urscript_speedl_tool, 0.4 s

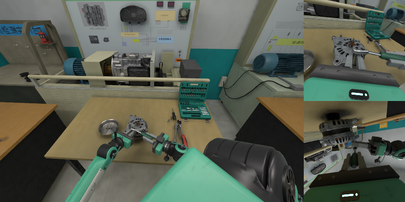R -33 585 411, -85 6 53, -53 0 -85, 21. L -121 603 464, 45 30 84, 88 0 -48, 12. Camera 735, 0 61 79, 100 0 0

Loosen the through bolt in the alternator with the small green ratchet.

speedl(in_tool([0.000, -0.081, 0.017, -0.84, 0.01, -0.04]), a=5) # right
rq_move(255) # right
speedl(in_tool([-0.001, -0.001, 0.002, 0.00, 0.00, 0.00]), a=5) # left
rq_move(232) # left
